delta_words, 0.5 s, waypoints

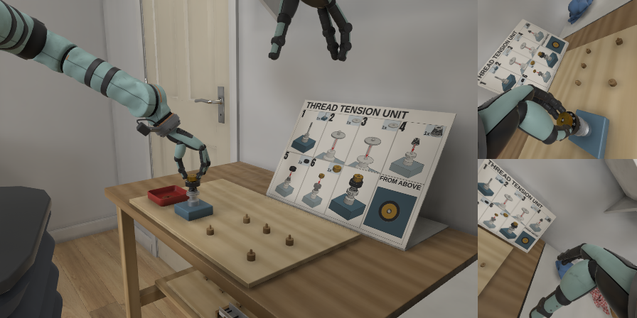R 94 -15 541, 0 100 0, 94 0 35, 81, tips 13 -10 103, 18 89 104, 3 89 105. L -112 254 867, 0 100 2, -100 1 -8, 19, tips 13 -22 104, 20 -54 105, 5 -53 105. Base. Camera 367, 0 24 97, 100 1 0

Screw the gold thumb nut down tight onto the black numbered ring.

R right 0 L up 1 cw 27 close 15t500488497i499506498m500505497 B500500500
